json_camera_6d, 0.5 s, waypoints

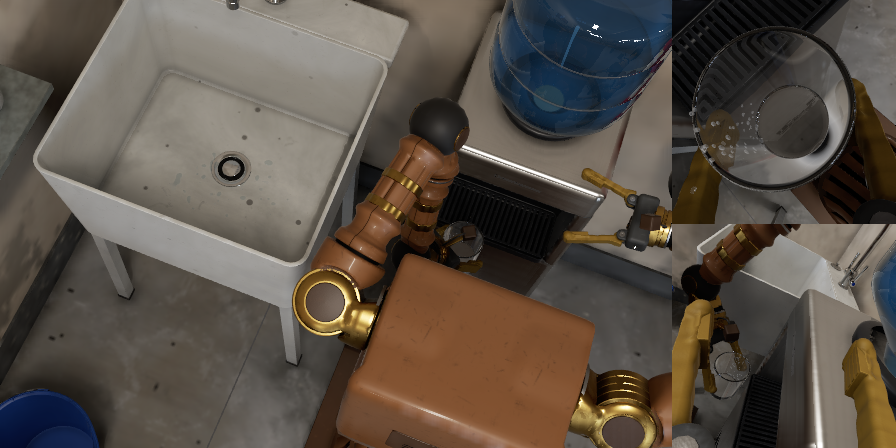R 413 -31 1544, -92 -27 27, 33 -92 21, 100. L 247 50 1828, 53 -4 84, 59 73 -34, 80. Camera 1877, 5 -39 -92
{"right": {"position": [0.413, -0.031, 1.544], "rotation": [-0.190, -0.286, -0.939, 0.335, -0.918, 0.212], "gripper": 0.100}, "left": {"position": [0.247, 0.050, 1.828], "rotation": [0.606, -0.678, -0.416, 0.590, 0.734, -0.337], "gripper": 0.080}}

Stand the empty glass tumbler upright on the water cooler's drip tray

{"right": {"position": [0.413, -0.031, 1.544], "rotation": [-0.191, -0.286, -0.939, 0.336, -0.918, 0.211], "gripper": 0.100}, "left": {"position": [0.296, 0.018, 1.825], "rotation": [0.465, -0.815, -0.345, 0.818, 0.545, -0.186], "gripper": 0.057}}
